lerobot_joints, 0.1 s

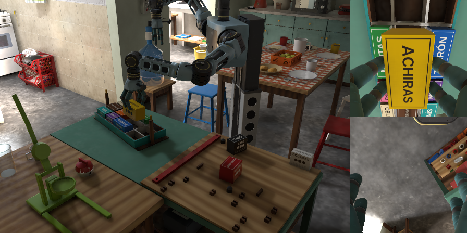R joints -14 129 30 119 -52 82 131, 385 -261 304, 0 0 -100, 0 100 0, 112, tips 19 -66 131, 19 66 131, -19 66 131, -19 -66 131. L joints 67 42 -55 72 -114 98 52, 585 308 143, 8 -1 -100, 87 49 6, 50, tips 19 32 130, 19 -34 131, -19 -34 131, -19 33 131. Torso joints 733. Base. Camera 634 1721 779, -15 -88 -45, -98 18 -2
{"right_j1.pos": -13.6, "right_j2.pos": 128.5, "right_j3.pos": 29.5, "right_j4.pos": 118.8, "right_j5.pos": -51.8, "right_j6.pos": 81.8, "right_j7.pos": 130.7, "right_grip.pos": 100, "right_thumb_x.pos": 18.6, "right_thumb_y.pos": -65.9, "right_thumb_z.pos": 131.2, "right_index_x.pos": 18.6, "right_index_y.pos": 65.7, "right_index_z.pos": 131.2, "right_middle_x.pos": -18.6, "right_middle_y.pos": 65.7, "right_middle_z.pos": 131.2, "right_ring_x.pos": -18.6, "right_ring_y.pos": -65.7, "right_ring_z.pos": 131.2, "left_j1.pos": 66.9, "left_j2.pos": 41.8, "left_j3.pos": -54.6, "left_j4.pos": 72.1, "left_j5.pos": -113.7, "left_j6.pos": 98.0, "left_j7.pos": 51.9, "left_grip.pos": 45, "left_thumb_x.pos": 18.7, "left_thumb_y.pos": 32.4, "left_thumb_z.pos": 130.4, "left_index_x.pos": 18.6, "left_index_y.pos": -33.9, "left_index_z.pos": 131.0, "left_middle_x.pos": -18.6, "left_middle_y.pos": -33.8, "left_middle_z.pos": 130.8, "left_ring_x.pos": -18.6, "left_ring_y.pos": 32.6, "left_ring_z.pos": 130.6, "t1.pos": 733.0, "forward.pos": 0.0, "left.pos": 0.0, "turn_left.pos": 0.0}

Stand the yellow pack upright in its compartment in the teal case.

{"right_j1.pos": -13.6, "right_j2.pos": 128.5, "right_j3.pos": 29.5, "right_j4.pos": 118.8, "right_j5.pos": -51.8, "right_j6.pos": 81.8, "right_j7.pos": 130.7, "right_grip.pos": 100, "right_thumb_x.pos": 18.6, "right_thumb_y.pos": -65.8, "right_thumb_z.pos": 131.2, "right_index_x.pos": 18.6, "right_index_y.pos": 65.7, "right_index_z.pos": 131.2, "right_middle_x.pos": -18.6, "right_middle_y.pos": 65.7, "right_middle_z.pos": 131.2, "right_ring_x.pos": -18.6, "right_ring_y.pos": -65.7, "right_ring_z.pos": 131.2, "left_j1.pos": 65.1, "left_j2.pos": 40.8, "left_j3.pos": -55.6, "left_j4.pos": 71.0, "left_j5.pos": -115.1, "left_j6.pos": 94.3, "left_j7.pos": 50.8, "left_grip.pos": 31, "left_thumb_x.pos": 18.7, "left_thumb_y.pos": 18.3, "left_thumb_z.pos": 127.5, "left_index_x.pos": 18.6, "left_index_y.pos": -9.9, "left_index_z.pos": 125.0, "left_middle_x.pos": -18.6, "left_middle_y.pos": -10.8, "left_middle_z.pos": 124.8, "left_ring_x.pos": -18.6, "left_ring_y.pos": 9.6, "left_ring_z.pos": 124.6, "t1.pos": 733.0, "forward.pos": -0.1, "left.pos": 0.0, "turn_left.pos": 0.0}
